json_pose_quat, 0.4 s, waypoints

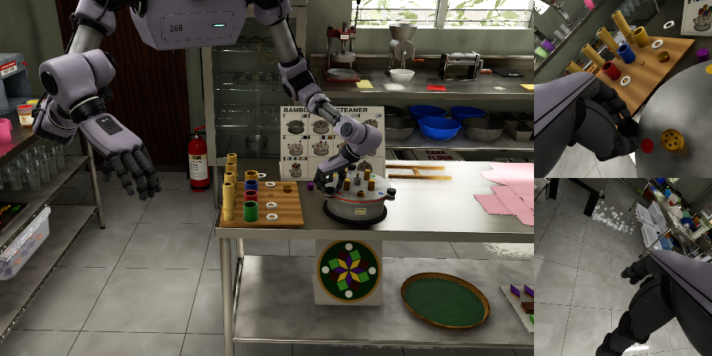R 481 -311 414, 0 0 -100, 82 57 0, 96, tips 15 -12 123, 26 105 124, 5 106 125, -16 106 122, -40 102 103. L 209 377 120, 0 0 -100, 73 69 0, 27, tips 15 -25 125, 22 -67 125, 5 -66 126, -12 -43 57, -28 -40 51. Base. Camera 1321 -464 806, -79 43 -43, 48 88 0
{"right": {"position": [0.481, -0.311, 0.414], "rotation": [0.001, -0.463, -0.886, -0.001], "gripper": 0.096, "thumb": [0.015, -0.012, 0.123], "index": [0.026, 0.105, 0.124], "middle": [0.005, 0.106, 0.125], "ring": [-0.016, 0.106, 0.122], "little": [-0.040, 0.102, 0.103]}, "left": {"position": [0.209, 0.377, 0.120], "rotation": [0.001, 0.395, 0.919, 0.001], "gripper": 0.027, "thumb": [0.015, -0.025, 0.125], "index": [0.022, -0.067, 0.125], "middle": [0.005, -0.066, 0.126], "ring": [-0.012, -0.043, 0.057], "little": [-0.028, -0.040, 0.051]}, "base": [0.000, 0.000, 0.000]}

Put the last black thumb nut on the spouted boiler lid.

{"right": {"position": [0.481, -0.310, 0.413]}, "left": {"position": [0.209, 0.378, 0.121], "rotation": [0.002, -0.009, 1.000, 0.001], "gripper": 0.041, "thumb": [0.015, -0.019, 0.125], "index": [0.023, -0.074, 0.125], "middle": [0.005, -0.074, 0.125], "ring": [-0.012, -0.041, 0.062], "little": [-0.027, -0.039, 0.057]}}
